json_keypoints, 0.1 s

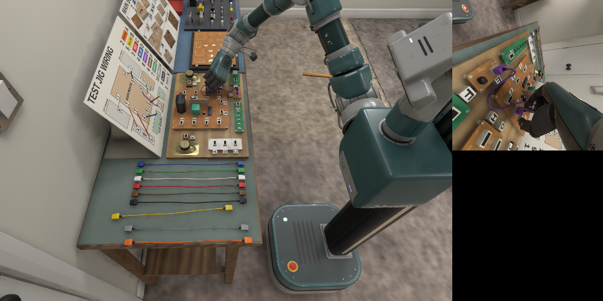R 493 -424 838, 65 0 -76, 0 100 1, 14, tips 14 27 124, 15 68 126, 6 43 74, -10 40 66, -21 40 59. Base. Camera 455 369 1550, -3 -57 -82, -100 3 1
{"arm": {"points": [415.5, -424.8, 929.8, 493.0, -441.3, 838.1, 493.1, -407.6, 838.3], "thumb": [14.4, 26.7, 124.1], "index": [15.3, 67.6, 125.6], "middle": [6.3, 43.3, 74.2], "ring": [-10.0, 40.3, 65.9], "little": [-21.4, 39.5, 59.3]}, "base": [0.0, 0.0, 0.000]}

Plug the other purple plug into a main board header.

{"arm": {"points": [413.6, -425.4, 930.6, 493.0, -439.0, 840.2, 493.0, -407.6, 841.0], "thumb": [15.4, 28.7, 124.1], "index": [15.3, 64.6, 125.6], "middle": [5.8, 43.1, 73.7], "ring": [-10.0, 40.4, 66.1], "little": [-21.3, 39.5, 59.3]}, "base": [0.0, 0.1, 0.000]}
